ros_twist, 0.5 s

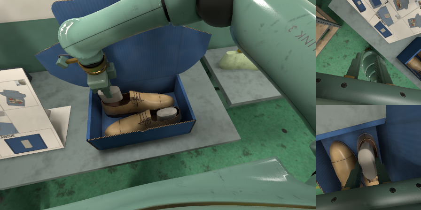R 463 91 155, 10 0 -99, 99 0 10, 30. L 235 456 357, 17 1 -99, 49 -87 7, 30. Base. Head -12 57. Camera 121 -14 550, 53 -11 -84, -20 -98 0

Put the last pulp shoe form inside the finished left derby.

right_twist: {linear: {x: 0.002, y: 0.002, z: -0.013}, angular: {x: 0.00, y: 0.00, z: 0.00}}
right_gripper: {position: 0.026}
left_twist: {linear: {x: 0.000, y: 0.000, z: 0.000}, angular: {x: 0.00, y: 0.00, z: 0.00}}
left_gripper: {position: 0.030}
cmd_vel: {linear: {x: 0.000, y: 0.000}, angular: {z: 0.000}}
head: {pan: 0.00, tilt: 0.00}
